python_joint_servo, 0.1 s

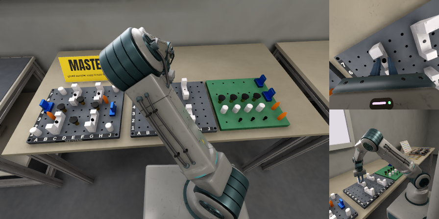R joints -54 43 -53 102 42 56 4, 548 153 60, 1 1 -100, -33 -94 -1, 19. Torso joints 494. Base. Head -1 54. Camera -4 149 645, 58 -1 -81, -1 -100 0
arm.servo_j([-0.949, 0.753, -0.920, 1.785, 0.731, 0.974, 0.062])
arm.gripper.move(0.019)
torso.move(0.494)
base.move(0.000, 0.000, 0.000)
head.move(-0.015, 0.951)

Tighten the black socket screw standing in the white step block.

arm.servo_j([-0.893, 0.707, -0.825, 1.782, 0.638, 0.935, -0.340])
torso.move(0.493)
head.move(-0.017, 0.949)
